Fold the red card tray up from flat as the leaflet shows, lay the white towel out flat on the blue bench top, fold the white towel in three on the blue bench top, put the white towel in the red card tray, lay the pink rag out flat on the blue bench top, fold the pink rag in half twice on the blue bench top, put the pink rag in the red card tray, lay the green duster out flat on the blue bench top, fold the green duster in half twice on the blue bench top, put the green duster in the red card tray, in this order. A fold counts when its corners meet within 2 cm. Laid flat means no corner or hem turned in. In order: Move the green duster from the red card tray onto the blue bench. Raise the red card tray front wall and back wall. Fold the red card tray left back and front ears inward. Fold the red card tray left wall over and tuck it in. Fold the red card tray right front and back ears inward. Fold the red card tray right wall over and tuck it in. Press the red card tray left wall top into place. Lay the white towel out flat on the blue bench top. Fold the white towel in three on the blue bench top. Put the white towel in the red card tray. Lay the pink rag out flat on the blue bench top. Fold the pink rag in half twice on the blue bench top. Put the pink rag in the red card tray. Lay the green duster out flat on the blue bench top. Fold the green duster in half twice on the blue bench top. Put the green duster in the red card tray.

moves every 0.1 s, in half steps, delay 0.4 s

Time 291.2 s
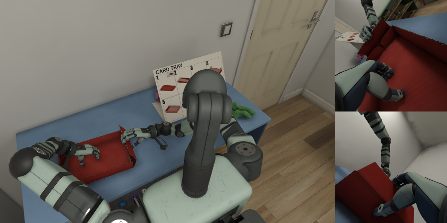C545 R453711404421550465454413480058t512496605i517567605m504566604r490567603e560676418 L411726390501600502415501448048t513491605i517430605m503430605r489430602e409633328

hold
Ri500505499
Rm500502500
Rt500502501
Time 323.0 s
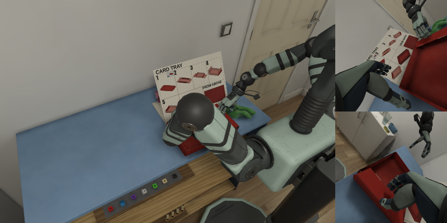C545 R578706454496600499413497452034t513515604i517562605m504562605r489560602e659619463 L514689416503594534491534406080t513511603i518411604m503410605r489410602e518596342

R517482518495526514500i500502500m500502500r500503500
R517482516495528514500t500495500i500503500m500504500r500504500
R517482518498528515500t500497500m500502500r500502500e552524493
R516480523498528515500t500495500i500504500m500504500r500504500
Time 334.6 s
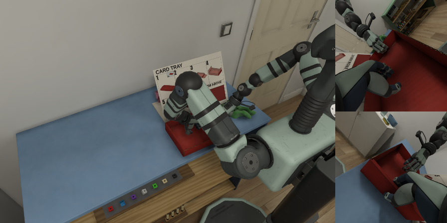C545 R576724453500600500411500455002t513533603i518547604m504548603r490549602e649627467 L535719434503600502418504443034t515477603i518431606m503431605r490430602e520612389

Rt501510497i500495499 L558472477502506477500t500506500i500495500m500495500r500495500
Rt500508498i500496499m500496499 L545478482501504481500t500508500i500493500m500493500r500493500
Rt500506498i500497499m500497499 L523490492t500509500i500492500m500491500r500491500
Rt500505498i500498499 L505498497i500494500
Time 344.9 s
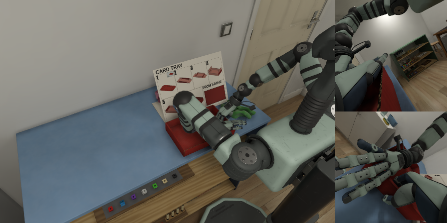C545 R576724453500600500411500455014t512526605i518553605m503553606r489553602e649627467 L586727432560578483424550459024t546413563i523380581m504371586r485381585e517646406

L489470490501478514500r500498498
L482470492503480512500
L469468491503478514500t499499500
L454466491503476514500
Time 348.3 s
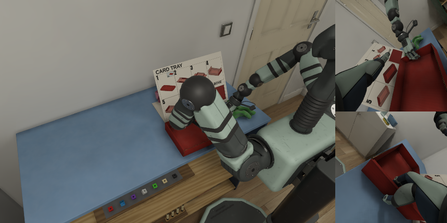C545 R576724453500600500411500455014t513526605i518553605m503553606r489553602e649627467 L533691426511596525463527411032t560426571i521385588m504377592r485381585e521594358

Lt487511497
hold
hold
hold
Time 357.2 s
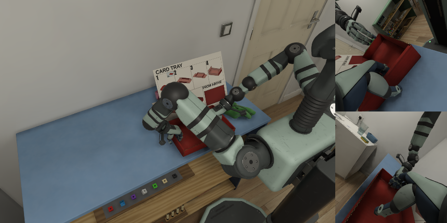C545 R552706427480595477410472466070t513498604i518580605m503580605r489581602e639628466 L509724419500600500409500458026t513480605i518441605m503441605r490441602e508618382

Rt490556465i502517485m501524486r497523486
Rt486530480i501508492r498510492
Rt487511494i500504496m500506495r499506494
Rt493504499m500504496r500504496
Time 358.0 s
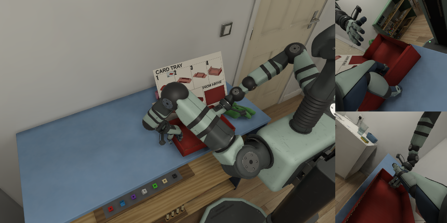C545 R552706427480595477410472466026t550585563i522620582m504628587r485619585e639628466 L509724419500600500409500458026t513480605i518441605m503441605r490441602e508618382

R450524451481490505500m500503496r500499500
R454522450481490505500r500499500e449566494
R456520449479490507500r500503497
R454522450479490507500
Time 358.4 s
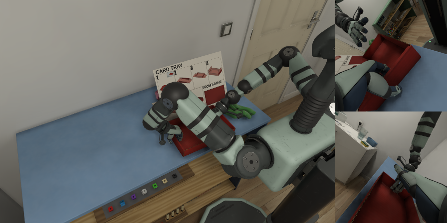C545 R545710420479592467413467464023t546587563i522621581m504625590r486620584e630637467 L509724419500600500409500458026t513480605i518441605m503441605r490441602e508618382

R452524450481490507500
R452524450481490507500m500499500r500500499
R461526458484492504500m500503497r500500499
R475528475492496502500m500503496
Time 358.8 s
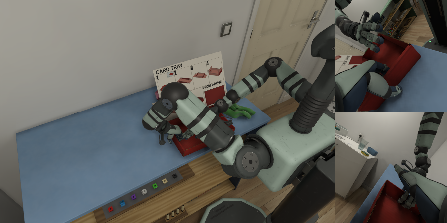C545 R534714409478585451417458463023t546587563i522621581m504626589r486619586e619651464 L509724419500600500409500458026t513480605i518441605m503441605r490441602e508618382

R484528487r500499500
R487528491m500500499r499503496
R490520492m500499500
R497510495
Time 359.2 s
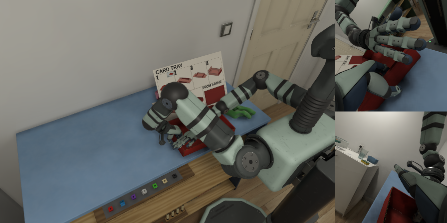C545 R524720399480577440421451463023t546587563i522621581m504626590r486619586e610663458 L509724418500600500409500458026t513480605i518441605m503441605r490441602e508618382

Rm500504495
hold
hold
Rr500499500
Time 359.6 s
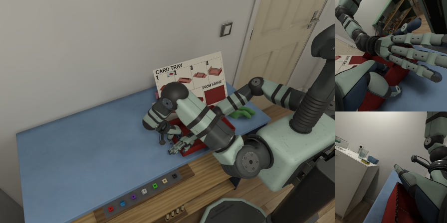C545 R521725397479577440422450463023t546587563i522621581m504624591r485619586e607667456 L509724419500600500409500458026t513480605i518441605m503441605r490441602e508618382

Rr500502497 Lt500498500m500501500r500501500
R502504501 Lt500496499
R503510503 Lt501491499i500503500m500502500r500503500
R502512501 Lt500498500i500502500m500502500
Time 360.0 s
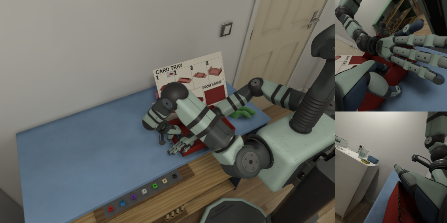C545 R521726397479577440422450463023t546587563i522621581m504626589r485619585e607667456 L509724419500600500409500458026t513480605i518441605m503441605r490441602e508618382

R502510500r500503496 Lt500499500i500501500m500501500r500503500
R502510500r500503496 Lt500495499i500503500m500502500
R502514500r499503495 Lt500499500i500502500m500502500r500502500
R504516499 Lt500501500i500499500m500500501r500502500
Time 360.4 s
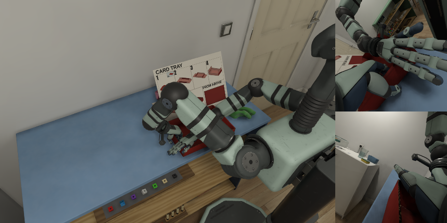C545 R521727397479577440421450463023t546587563i522621581m504626589r485619586e607668455 L509724419500600500409500458020t513475604i518443605m503442605r490442602e508618382

R506520500r499503495 Lt500497500i500502500m500501500r500503500
R506522500m500499500r499502496 Lt500500501m500502500
R506526500m500503496r499502496 Lt500498501i500504501m500505500r500503500
R508530500m500503496r499502496 Li500504500m500505500
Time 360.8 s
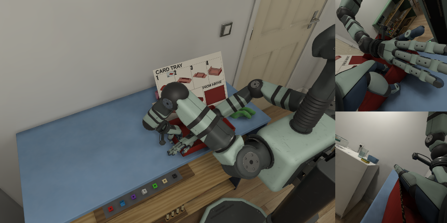C545 R520728397478577440422449463023t546587563i522621581m504626589r486620584e607669455 L510724418500600500409500458015t513473604i518445605m503444605r490445602e508618382

R508534498r499501496 Lt500497499i500501500m500501500
Rr499501496 Lt500490497i500505498m500502499
Rt499501500r499499498 Lt499500500i500501500m500501500
Rr499499498
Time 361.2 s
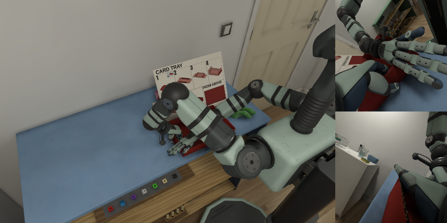C545 R520728398477578441423448462023t546587563i522621581m504625590r486622582e606669455 L510724418500600500409500458013t513473605i518447606m503447605r490448602e508619382

Rt500501500r499499500
Rr499499501 Lt500502500
Rt501500500r499499502
Rr499499503 L498500499t501500500
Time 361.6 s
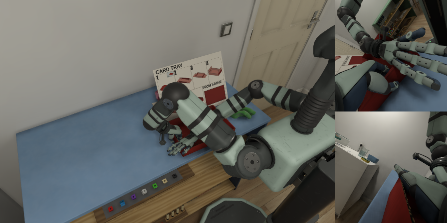C545 R520729398476578442424448462023t546587563i522621581m504626589r485623578e606669455 L510724418500600500409500458007t513469604i518450605m503449605r490449602e507619382

Rr499498504 L496502499
Rt499501500 Lt500499500
Rt500500499m500499500r499498504 L498500500
Rm500503496r499498504
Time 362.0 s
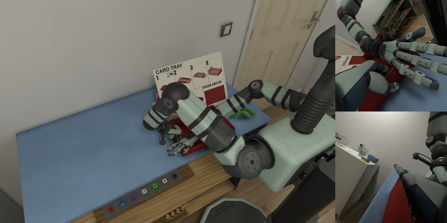C545 R520729398476578442424448462023t547587562i522621581m504626589r485623577e606669455 L510724418500600500409500458010t513472604i518450605m503450605r490449602e508619382

Rt497501500m500503496
Rt493502501 Lt500497500i500503500m500504500r500503500
Rt500500501 Lt500497499i500502499m500501499r500504500
Rt500499501r499497504 Lt501491497i499506498m500503499
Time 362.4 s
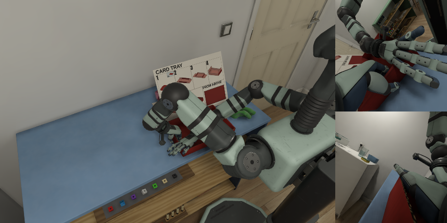C545 R520729398476578442424448462023t548587562i522621581m504624591r485623579e606669455 L509724419500600500409500458009t513471604i518450605m503450605r490449602e507619382

Rt503498500 Lt502485494i499509497m500504498r500505500
Rt502499500 Lt502483493i499510496m500505498
Rt502499500r499496504 Lr500503499
Rt504499500 Li500510496r501505498
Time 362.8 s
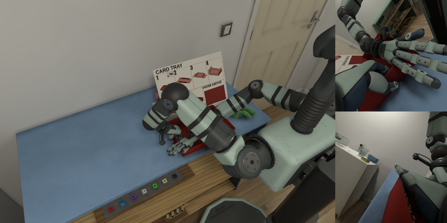C545 R520729398476578442424448462022t545588563i522621581m504626589r485623580e606669455 L509724419500600500409500458004t513468604i518451605m503451605r490452602e507619382

Rr498497504
Lr501504498
Rt499500500
Rr499498502
hold
Rt499500500m500499500r499499501
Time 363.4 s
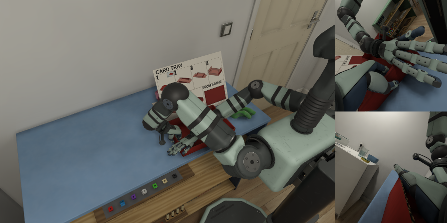C545 R520729398476578442424448462024t549586563i522621581m504626589r485622582e606669455 L509724419500600500409500458002t513467603i518452605m503452605r490453603e507619382

Rt501500500m500503496r499498502
Rm500503496
Lt500492497i499505498m500502499r500502499
Rt499501500 Lt500499500i500501500m500501500r500501500
Lt500501500i500499500m500499500r500499500
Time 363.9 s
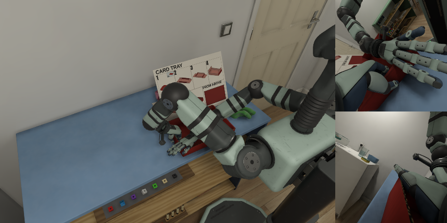C545 R520729398476578442424448462023t546587563i522621581m504625591r485622582e606669455 L509724419500600500409500458002t513467603i518452605m503452605r490453602e507619382

Rt499501500 Lm500499500
Lt500501500i500499500m500499500r500499500
Rt499501500r499499501 Li500499500m500498500r500499500
Lt500503500i500497500m500497500r500496500
Lr500497500
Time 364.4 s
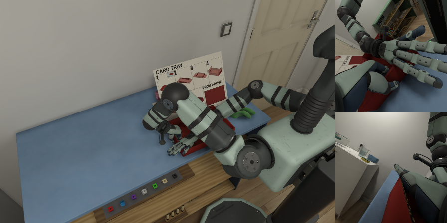C545 R520729398476578442424448462023t547587562i522621581m504626589r485621583e606669455 L509724419500600500409500458005t513468604i518451605m503451605r490452603e507619382

Rt498500500 Lt500503500r500497500
Rt500499500 Lt500503500m500499500r500497500
Rt501499500 Li500499500m500499500
Rt499500500 Lt500503500
Rt502500500 Lt500502501
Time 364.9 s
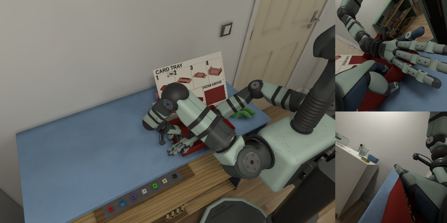C545 R520729398476578442424448462023t546588562i522621581m504626589r485622582e606669455 L509724418500600500409500458011t513471604i518448605m503448605r490448603e507619382

Rt501500500
hold
R508524498t501500500m500499500
R508512498m500503496
R506498500m500503496
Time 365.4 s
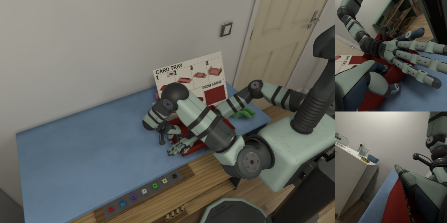C545 R520729398476578442424448462023t546588562i522621581m504626589r485622582e606669455 L509724419500600500409500458015t513475604i518447605m503447605r490446603e507619382

R506482500
R508468500499506496500e512480514 L504494499
R513458501509512496500 L505488497
R520454507516518496500r501501499 L507478496t500503500i500497500m500496500r500497500
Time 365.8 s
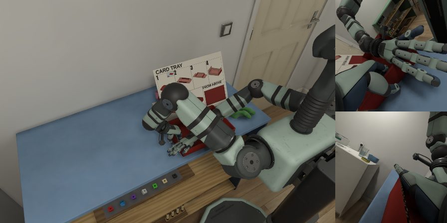C545 R521728398478578442422450462023t547587562i522621581m504626590r485621582e607668455 L509724419500600500409500458015t513475605i518447605m503447605r490446603e507619382

R526454512517520496500 L505468497t500504500i500496500r500496500
R533458523517518496500 L501460498t500503500i500497500r500497500
R539464531516514496500 L500456500t500505500i500495500m500495500r500495500
R546468542514512497500 L500452500t500502500i500498500m500498500r500498500
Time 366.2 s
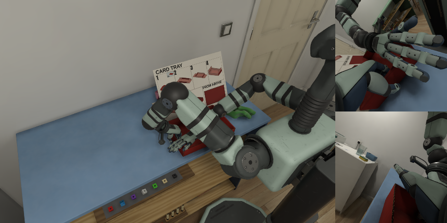C545 R523720399476582448418454466023t547587562i522621581m504626589r484620583e610658459 L509722418500600500409500458016t513475605i518446605m503446605r490446603e508617381

R552472551512512497500 L500454500t500505500i500495500m500495500r500495500
R555472556512512499500e561460522 L502460500502492500500t500502500i500498500m500499500r500499500
R556474558514512499500 L501466498505480497500t500505500i500495500m500495500r500496500
R554472559514512497500 L500472494507470494500t500502500i500499500m501498500r500499499
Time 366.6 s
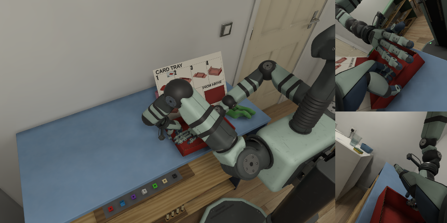C545 R530712407473588462413461471023t547587562i522621581m504626589r485621582e618644463 L509712418500600500409500458026t512480605i518441605m503441605r490440603e511611377

R551472555513512495500 L500478492509468494500t500505500i500496500m501495500r500495499
R551470555514512497500 L500480494509468494500t500502500i500499500m500498500r500498500
R554472559512512497500 L501480496509468494500t500505500i500495500m500496500r500495500
R559472562512514497500e576472497 L501478496507468494500t500502500i500498500m500499500r500498500
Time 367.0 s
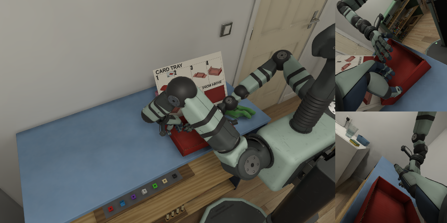C545 R542707420471592473410465476023t547587562i522621581m504626589r485621582e632634467 L509705418502600503416504446034t512484605i518437605m503437605r490437602e512606370

R560470559514514497500 L501478496506468492500t500505500i500495500m500496500r500495500
R557470556514512497500 L502478493509468494500t500502500i499498500m500498500r500498500
R553470557514512497500 L502478493509468494500t501505500i499495500m500495500r500496500
R539478542510510498500 L500480494507468494500t501502500i500498500m500498500r500499500
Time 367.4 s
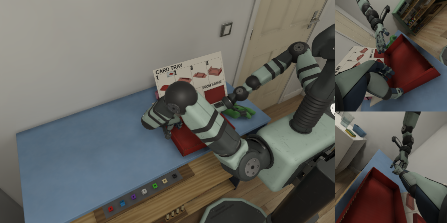C545 R553700433471595485407469482023t547587562i522621581m504626589r485621582e647626466 L508700417505599510432511428041t512487605i518434605m503434605r490433602e512603361

R519490520 L499480494507468494500t500505500i500495500m500495500r500495500
L499480496509468494500t500502500i500498500m500498500r500498500
L499478494509468494500t500505500i500495500m500495500r500495500e518484489
L500482494505476495500t500505500i500496500m500496500r500496500
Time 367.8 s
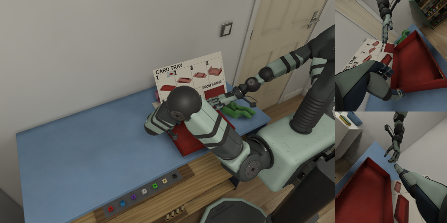C545 R564694445472596496405472488023t547587562i522621581m504626589r485621582e662620463 L508696416507598518453519414049t513491605i517430605m503430605r490430602e513600353

hold
L502498500502498500500
hold
L502500500500500500500
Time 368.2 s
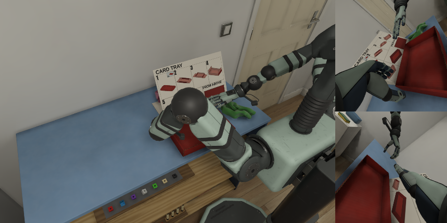C545 R565694446473596496405472488023t547587562i522621581m504626589r485621582e662620463 L508692416507597524474525407058t513496605i518425605m503425605r490425602e517597349

hold
L503498497
Rt502498501i500499502
Rt515484510i499492509m500497502r500499501
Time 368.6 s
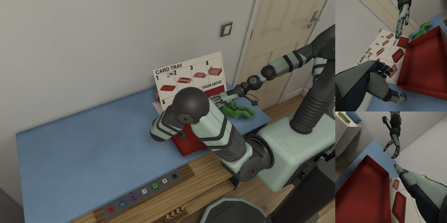C545 R565695446473596496405472488023t547587562i522621581m504626589r485621582e662620463 L508692416507597525475526407061t512498605i518424605m503424605r489424602e516597349

Rt518460525i497482515m500489508r502491508
Rt501436538i496475519m500475514r503485512
Rt464422535i496476515m500468512r503479515
Rt451437520r503479512
